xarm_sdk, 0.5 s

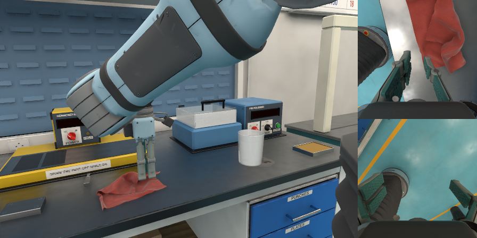R 521 -387 200, 0 0 -100, 0 -100 0, 120. L 327 541 79, -2 -2 -100, 76 65 -3, 26. Camera -171 233 339, 90 37 -21, 37 -93 -4
right.set_servo_cartesian([520.8, -387.2, 200.4, -180.0, 0.0, 0.0])
right.set_gripper_position(850)
left.set_servo_cartesian([326.8, 540.7, 78.5, -178.2, -0.1, 130.8])
left.set_gripper_position(184)

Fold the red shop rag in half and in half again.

right.set_servo_cartesian([521.0, -387.2, 200.3, -180.0, 0.0, 0.0])
left.set_servo_cartesian([304.1, 564.6, 59.9, -181.5, 0.1, 145.4])
left.set_gripper_position(163)
